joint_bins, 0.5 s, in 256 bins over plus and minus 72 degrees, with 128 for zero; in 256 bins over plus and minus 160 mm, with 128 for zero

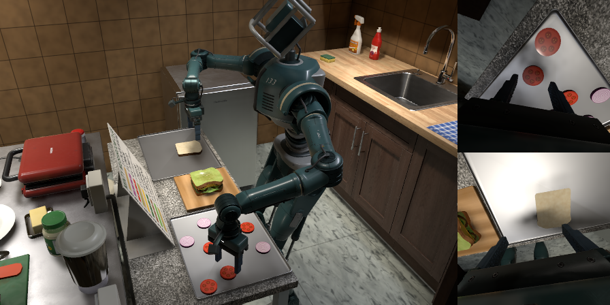R joints 89 39 -91 115 -91 89 71, 392 -119 132, 0 0 -100, 10 -100 0, 110. L joints 55 79 -66 78 -94 79 -145, 411 560 49, 0 0 -100, 60 -80 0, 62. Torso joints 455. Base. Camera 601 1332 915, -21 -83 -52, -97 24 0

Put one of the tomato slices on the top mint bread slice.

128 128 128 128 128 128 128 255 123 125 126 125 127 120 128 145 128 128 128 128
